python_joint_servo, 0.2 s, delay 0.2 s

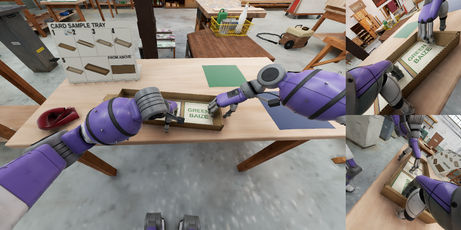R joints 94 56 -74 91 108 -65 -60, 500 -194 864, 0 0 -100, 7 100 0, 37, tips 15 24 124, 20 76 125, 4 76 124, -12 74 121. L joints 71 29 -58 122 27 -92 52, 462 26 860, -4 1 -100, -96 28 4, 80, tips 15 1 124, 21 -94 125, 4 -94 125, -13 -95 122. Torso joints 400. Base. Camera 171 3 1273, 62 3 -78, 4 -100 0
right.servo_j([1.639, 0.977, -1.286, 1.593, 1.884, -1.132, -1.053])
right.gripper.move(0.037)
right.move_thumb(0.015, 0.024, 0.124)
right.move_index(0.020, 0.076, 0.125)
right.move_middle(0.004, 0.076, 0.124)
right.move_ring(-0.012, 0.074, 0.121)
left.servo_j([1.248, 0.508, -1.021, 2.124, 0.475, -1.603, 0.900])
left.gripper.move(0.080)
left.move_thumb(0.015, 0.001, 0.124)
left.move_index(0.021, -0.094, 0.125)
left.move_middle(0.004, -0.094, 0.125)
left.move_ring(-0.013, -0.095, 0.122)
torso.move(0.400)
base.move(0.000, 0.000, 0.000)

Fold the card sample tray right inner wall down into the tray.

right.servo_j([1.631, 0.965, -1.288, 1.575, 1.879, -1.127, -1.062])
right.gripper.move(0.034)
right.move_thumb(0.016, 0.023, 0.124)
right.move_index(0.020, 0.072, 0.125)
right.move_middle(0.004, 0.072, 0.124)
right.move_ring(-0.012, 0.073, 0.121)
left.servo_j([1.244, 0.506, -1.022, 2.103, 0.491, -1.606, 0.898])
left.gripper.move(0.079)
left.move_index(0.022, -0.095, 0.125)
left.move_middle(0.002, -0.092, 0.126)
